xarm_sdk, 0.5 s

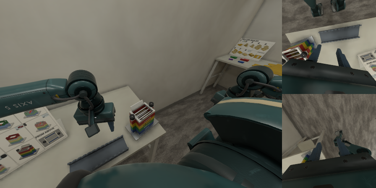R 129 -460 226, 0 0 -100, -98 17 0, 50. L 343 -27 234, 0 0 -100, 42 91 0, 50. Base. Head -32 40. Camera 101 -45 576, 65 -41 -64, -53 -85 0
right.set_servo_cartesian([128.8, -459.6, 225.5, 179.9, 0.1, -99.9])
right.set_gripper_position(386)
left.set_servo_cartesian([343.5, -27.2, 233.7, -179.8, 0.3, 155.2])
left.set_gripper_position(389)
base.move(0.0, 0.0, 0.0)
head.move(-32.3, 40.0)

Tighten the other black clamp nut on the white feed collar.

right.set_servo_cartesian([128.8, -459.8, 225.4, 179.9, 0.1, -99.9])
left.set_servo_cartesian([343.3, -25.8, 233.6, -179.9, -0.1, 155.4])
base.move(0.0, 0.1, 0.0)
